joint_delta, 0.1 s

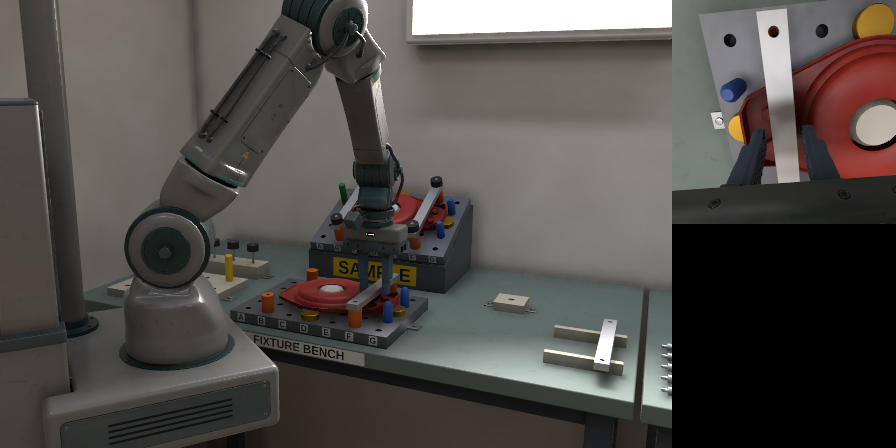R joints 21 31 45 122 -35 40 10, 461 118 70, 0 0 -100, -61 79 0, 34. Torso joints 499. Base. Camera -140 -925 455, 44 87 -22, 90 -45 0

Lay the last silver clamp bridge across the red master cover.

R510489512497514513488500 B500500500
